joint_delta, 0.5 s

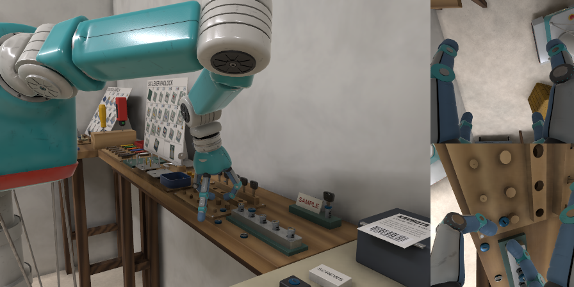R joints 56 93 -76 136 63 -63 138, 349 -377 31, 24 -4 -97, 28 -95 11, 21, tips 0 -17 112, 96 0 109, 0 17 112, -96 0 109. L joints 70 126 -63 123 -65 86 -49, 269 502 236, 0 0 -100, 42 -91 0, 126, tips 0 73 123, 73 0 123, 0 -73 123, -73 0 123. Torso joints 405. Base. Camera -240 -864 294, 75 64 -18, 65 -76 0

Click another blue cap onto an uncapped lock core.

R496456458460450511507501i500500500m500500500r500500500 L500499500500500500500500t500500500i500500499 B500500500
